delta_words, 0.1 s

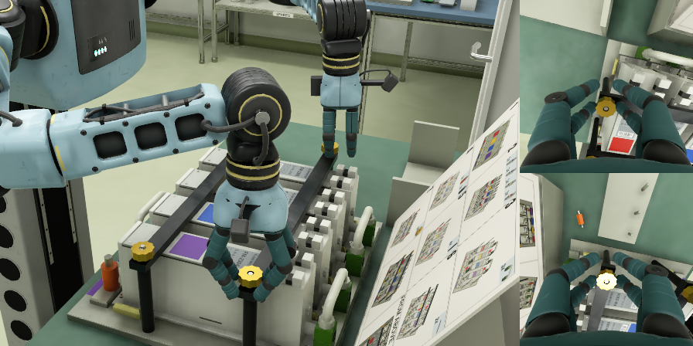R 0 477 589, -1 100 -8, -99 0 13, 16, tips 19 -16 131, 19 16 131, -19 21 132, -19 -21 132. L 152 477 959, 8 100 -1, -14 0 -99, 16, tips 19 16 131, 19 -16 131, -19 -21 132, -19 21 132. Base. Camera 636, 1 49 87, 100 -3 0

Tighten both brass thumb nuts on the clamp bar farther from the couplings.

R left 7 down 1 away 2 cw 23 close 7t500504501i500496500m500501498r500499499 L left 3 down 1 near 7 cw 24 close 3t500498497i500506496m500511495r500489495
